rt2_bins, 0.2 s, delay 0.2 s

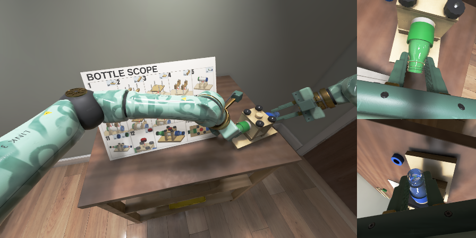R 609 -370 834, 20 61 -77, -78 -38 -50, 25. L 524 -179 826, 28 -60 -75, -91 -42 0, 28. Base. Head 3 48. Camera 213 4 1222, 67 3 -74, 5 -100 0

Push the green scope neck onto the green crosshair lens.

0 129 127 129 128 128 128 199 128 130 129 128 128 128 193 128 128 128 128 128
